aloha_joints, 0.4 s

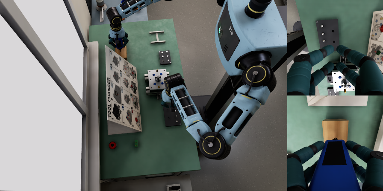R joints 64 30 -76 50 72 -75 18, 586 -281 993, 0 0 -100, 100 1 0, 35, tips 19 -26 130, 19 26 130, -19 27 130, -19 -26 130. L joints 56 51 -85 125 -120 85 71, 341 146 1033, 0 1 -100, 100 -7 0, 3, tips 19 10 131, 19 -10 131, -19 -9 131, -19 10 131. Torso joints 917. Base. Camera 482 577 2106, -1 -41 -91, -100 8 -2
[0.974, 0.881, -1.485, 2.178, -2.102, 1.482, 1.238, 0.03, 0.019, 0.010, 0.131, 0.019, -0.010, 0.131, -0.019, -0.009, 0.131, -0.019, 0.010, 0.131, 1.108, 0.530, -1.330, 0.871, 1.264, -1.310, 0.321, 0.32, 0.019, -0.026, 0.130, 0.019, 0.026, 0.130, -0.019, 0.027, 0.130, -0.019, -0.026, 0.130, 0.917, 0.000, 0.000, 0.000]

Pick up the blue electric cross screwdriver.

[0.973, 0.883, -1.485, 2.180, -2.103, 1.482, 1.240, 0.03, 0.019, 0.010, 0.130, 0.019, -0.009, 0.131, -0.019, -0.009, 0.131, -0.019, 0.010, 0.131, 1.177, 0.627, -1.295, 1.057, 1.272, -1.444, 0.393, 0.18, 0.019, -0.009, 0.124, 0.019, -0.002, 0.119, -0.019, 0.003, 0.122, -0.019, -0.003, 0.122, 0.918, 0.000, 0.000, 0.000]
